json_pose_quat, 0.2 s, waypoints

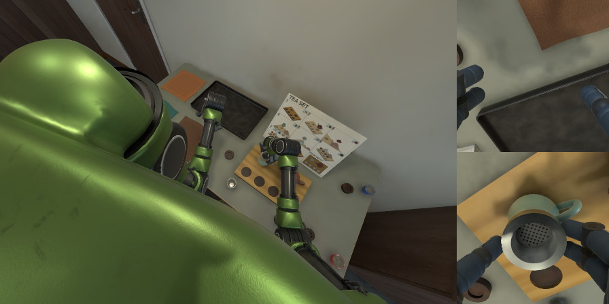R 474 81 106, 0 0 -100, -43 -90 0, 51, tips 0 -34 145, 12 34 147, -12 34 146. L 448 424 155, 0 0 -100, 45 89 0, 92, tips 0 55 145, 12 -54 147, -12 -54 147. Base. Head 37 65. Camera 81 38 892, 33 25 -91, 61 -80 0
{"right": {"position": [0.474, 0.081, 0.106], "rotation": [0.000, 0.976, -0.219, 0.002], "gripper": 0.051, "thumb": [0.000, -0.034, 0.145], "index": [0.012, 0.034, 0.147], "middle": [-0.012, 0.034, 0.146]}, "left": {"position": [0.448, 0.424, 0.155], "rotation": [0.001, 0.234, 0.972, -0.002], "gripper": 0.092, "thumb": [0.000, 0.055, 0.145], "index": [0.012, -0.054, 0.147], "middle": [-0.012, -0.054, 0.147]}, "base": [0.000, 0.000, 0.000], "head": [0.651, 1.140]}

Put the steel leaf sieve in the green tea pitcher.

{"right": {"position": [0.474, 0.081, 0.104], "gripper": 0.037, "thumb": [0.000, -0.024, 0.144], "index": [0.012, 0.026, 0.145], "middle": [-0.012, 0.026, 0.145]}}
